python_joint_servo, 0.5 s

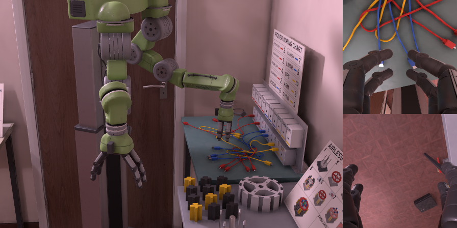R joints 63 4 77 36 106 163 39, 297 -618 265, 0 0 -100, 100 7 0, 126, tips 18 -74 147, 18 74 147, -18 74 147, -18 -74 147. L joints -6 -41 96 37 38 -114 141, 430 157 94, -2 0 -100, 13 -99 0, 22, tips 18 19 146, 18 -19 147, -18 -19 146, -18 19 147. Torso joints 817. Base. Camera 847 -1629 918, -33 87 -37, 93 36 1
right.servo_j([1.096, 0.078, 1.343, 0.635, 1.854, 2.852, 0.687])
right.gripper.move(0.126)
right.move_thumb(0.018, -0.074, 0.147)
right.move_index(0.018, 0.074, 0.147)
right.move_middle(-0.018, 0.074, 0.147)
right.move_ring(-0.018, -0.074, 0.147)
left.servo_j([-0.107, -0.713, 1.681, 0.639, 0.662, -1.989, 2.466])
left.gripper.move(0.022)
left.move_thumb(0.018, 0.019, 0.146)
left.move_index(0.018, -0.019, 0.147)
left.move_middle(-0.018, -0.019, 0.146)
left.move_ring(-0.018, 0.019, 0.147)
torso.move(0.817)
base.move(0.000, 0.000, 0.000)

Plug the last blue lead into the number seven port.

left.servo_j([-0.173, -0.757, 1.681, 0.673, 0.645, -1.963, 2.883])
left.gripper.move(0.023)
left.move_index(0.018, -0.020, 0.147)
left.move_ring(-0.018, 0.018, 0.147)
